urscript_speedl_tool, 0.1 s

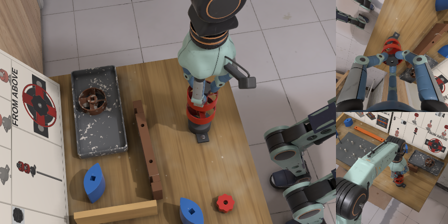R 58 684 457, 0 100 0, -98 0 -20, 21, tips 0 -18 145, 17 7 146, -15 11 146. Base. Camera 1684, -1 86 51, 100 1 0

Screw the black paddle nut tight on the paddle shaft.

speedl(in_tool([0.000, 0.000, 0.000, 0.01, -0.03, 0.41]), a=5)
rq_move(205)
set_thumb([0.000, 0.000, 0.000])
set_index([0.000, 0.000, 0.000])
set_middle([0.000, 0.000, 0.000])
set_base([0.000, 0.000, 0.00])
